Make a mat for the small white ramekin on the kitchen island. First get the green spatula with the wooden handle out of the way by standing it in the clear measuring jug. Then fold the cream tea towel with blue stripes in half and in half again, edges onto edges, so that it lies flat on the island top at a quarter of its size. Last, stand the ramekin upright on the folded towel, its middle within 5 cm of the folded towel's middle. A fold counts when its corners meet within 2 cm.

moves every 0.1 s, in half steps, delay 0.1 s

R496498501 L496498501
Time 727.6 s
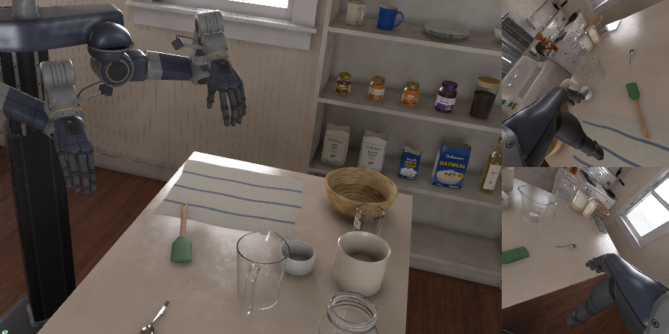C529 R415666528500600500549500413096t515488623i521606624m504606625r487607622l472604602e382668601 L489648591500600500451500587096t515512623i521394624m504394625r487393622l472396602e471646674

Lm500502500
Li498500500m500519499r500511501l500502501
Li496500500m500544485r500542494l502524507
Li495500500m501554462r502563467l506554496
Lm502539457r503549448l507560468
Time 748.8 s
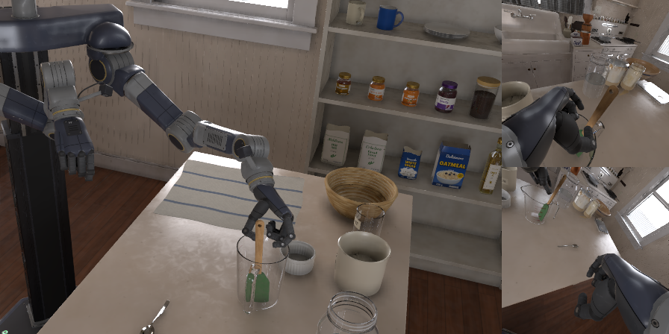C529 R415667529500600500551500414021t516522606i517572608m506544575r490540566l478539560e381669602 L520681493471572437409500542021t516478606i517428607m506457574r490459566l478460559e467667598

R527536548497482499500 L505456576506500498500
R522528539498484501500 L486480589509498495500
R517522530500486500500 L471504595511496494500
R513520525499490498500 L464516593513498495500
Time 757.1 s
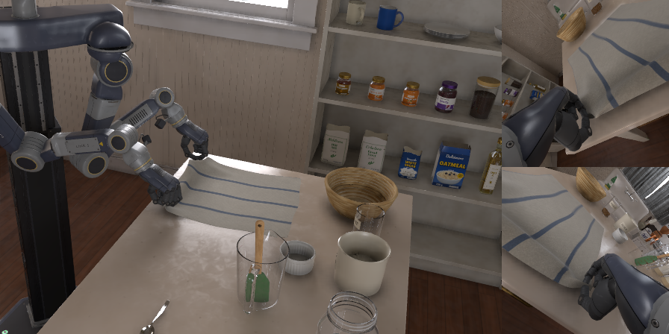C529 R455723586504600492598495481000t518537606i520550607m506544565r491541557l479540552e354696607 L469722661505600505402504520000t517460607i520451607m507456568r490460560l479460554e391708623

R497498499 Lm500500497l500499498
Rm500501499r499501499l500501499 Lt504476481i505520483m500500497r500499498l500499498
Rr500502499 Lm500499498r500499498
Ll500499499
L500500500m500499499r500499499
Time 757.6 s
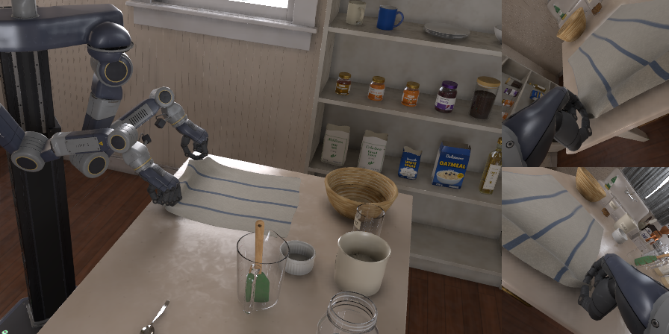C529 R455723586504600492598495481000t518537606i519550607m506545563r490543556l478542551e354696607 L469723661505600505402504519000t517460607i519451607m507456563r490458557l478459552e391708623

Lr499499499
hold
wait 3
Le492498507
Le484498516
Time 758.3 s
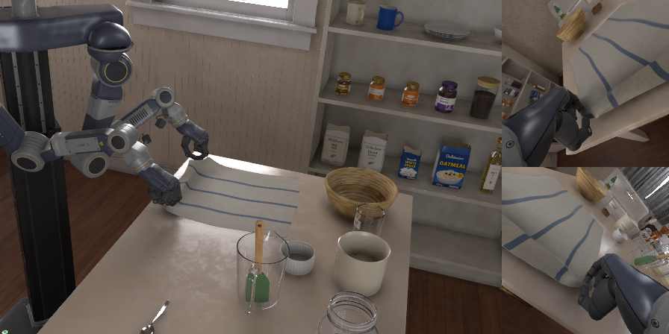C529 R455723586504600492598495481000t518537606i519550607m506545563r490543556l478542551e354696607 L470723661505600505402504520000t517460607i519451607m507455563r489457556l478458551e391708623

Le483498519
Le485498518
Le483498519
Le482496521
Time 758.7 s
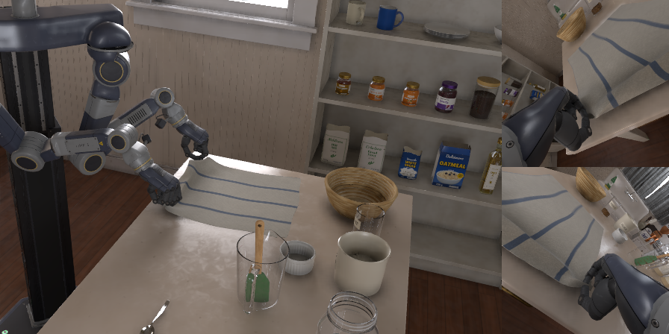C529 R455723586504600492598495481000t518537606i519550607m506545563r490543556l478542551e354696607 L470723661505600505402504519000t517460607i519451607m507455563r489457556l478458551e387707627

Le481496524
Le481494524
L497500499e479492526
Le477492531
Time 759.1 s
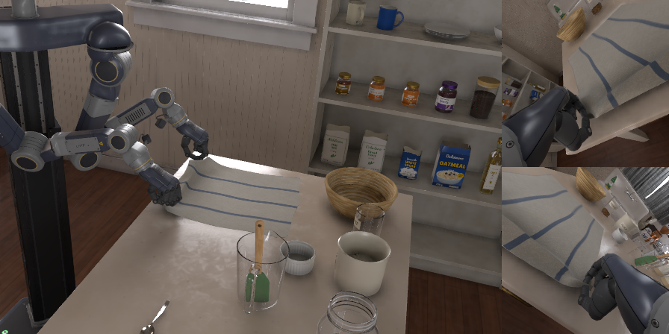C529 R455723586504600492598495481000t518537606i519550607m506545563r490543556l478542551e354696607 L470723661505600505402504520000t517460607i519451607m507455563r489457556l478458551e383706632

Le475490538
R498494501 L496494501e478488535
R496482499 L494482500499502496500e491494518
R491464499 L490464497498506494500e504502501
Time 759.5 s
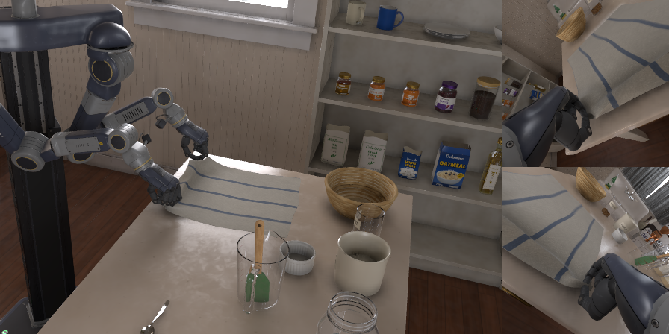C529 R455722586504600492598495481000t518537606i519550607m506545563r490543556l478542551e354696607 L470722661505600505402504520000t517460607i519451607m507455563r489457556l478458551e378704639

R486438496 L485438494497512491500
R482422496500498500500 L481422494497516486500
R482426496 L480428496497516486500e541516496
R482434496 L482436496496514489500e551518501
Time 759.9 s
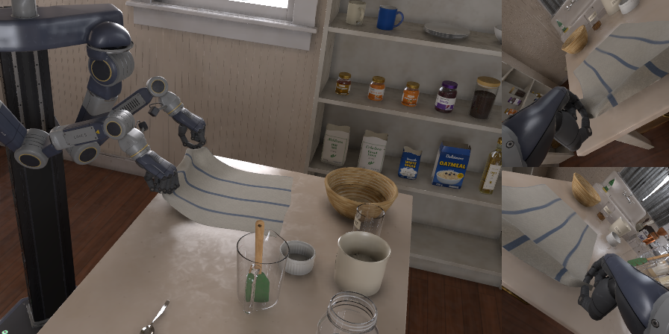C529 R452710585504600492598495481000t518537606i519550607m506545562r490543556l478542551e356694608 L467710660513599503404511527000t517460607i519451607m507455563r489457556l478458551e382705638

R480434496 L479436495494514489500e534508524
R475426494 L470428493491518486500e479484567
R466420493 L462420494490524482500e448466588
R458416493 L456416496489526480500e455464577
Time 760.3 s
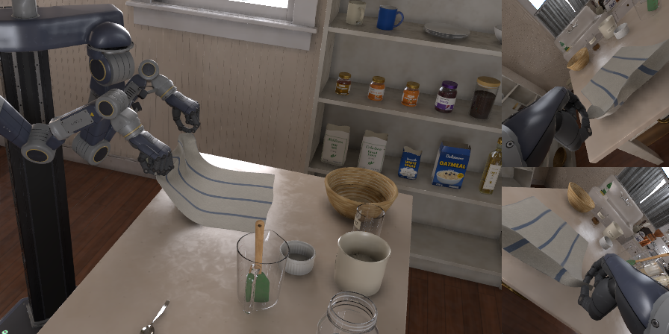C529 R448695584504600492598495482000t518537606i519550607m506545562r490543556l478542551e361690610 L463695658522597497410522538000t517460607i519451607m507455563r489457556l478458551e385706645

R461426492 L462426494489526480500e471468557
R490458489 L492458490490522484500e493484534
R518488485 L520488489492514490500e510498516
R529508486 L528508490e516504503
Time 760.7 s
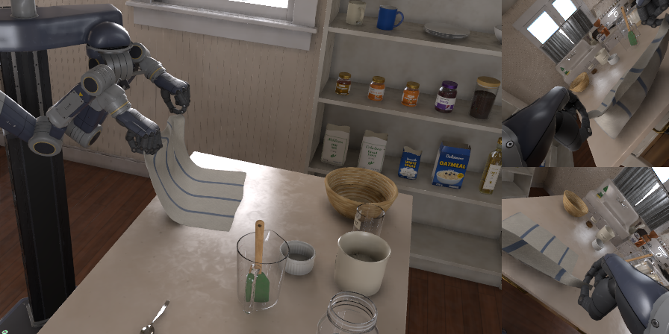C529 R442680583504600492598494482000t518537606i519550607m506545562r490543556l478542551e366685612 L457680656534593485423537553000t517460607i519450608m507455563r489457556l478458551e379700658

R525514492 L525514493497502499500r500499500e513506495
R511510496 L512508498e509504495
hold
Lt502489493i502508494m500500502r500501501l501500501
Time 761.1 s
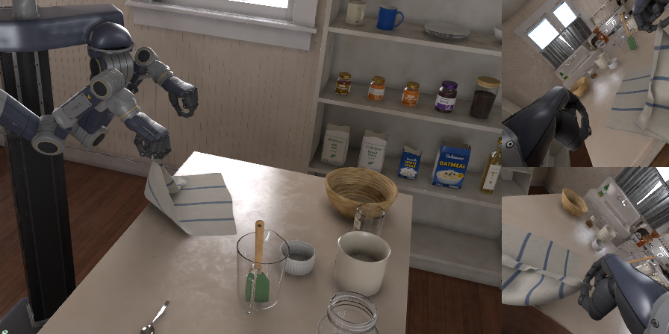C529 R448682580503600492598495482000t518537606i519550607m506545562r490543556l478542551e368683610 L463682654535592481426539554000t517459606i519450608m507455563r490457556l478458551e382701658

Lm500501503r500501502l501501502
Lt502486491i502510492m500501503r500501503
Lt503482488i503514489m500500499r500499499l500500499
Lt503485490i503512491m500500497
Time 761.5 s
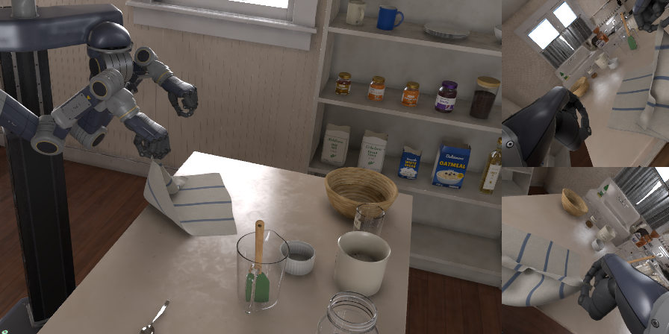C529 R447682581504600492598495482000t518537606i519550607m506545562r490543556l478542551e367683610 L463682654535592481426539554000t517459606i519450607m507456565r490458558l479459553e382701658

Lt502490493i502508494l500499498
Lt501495496i501503497m500499497r500499498l500499498
Lt501500499i501499500m500499497r500499498
R498498501 L497502497501500502500t500502499i500497500m500500499r500500499
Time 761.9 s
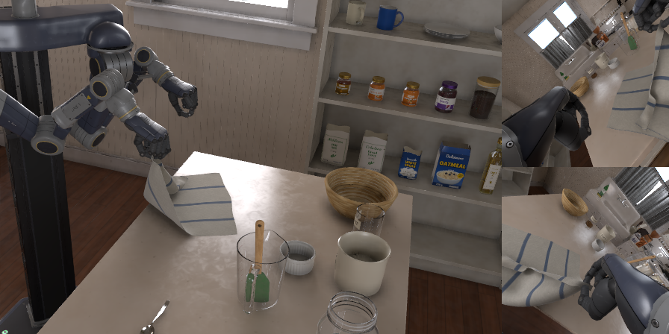C529 R447682581504600492598495482000t518537606i519550607m506545562r490543556l478542551e367683610 L463682654535592481426539554000t517459606i519449607m507456562r490457556l478458551e382701658

R501492502 L500508494500498506500t500509501i499489501m500501505r500501502l501502503
R506484504 L502516487498498513500t499519501i498480502m499502511r500502506l501502507
R511476507 L504528480496496520500t499520502i497478501m500501508r500502507l501502509
R514470510 L508538474496494527500t500514501i498486500m500500506
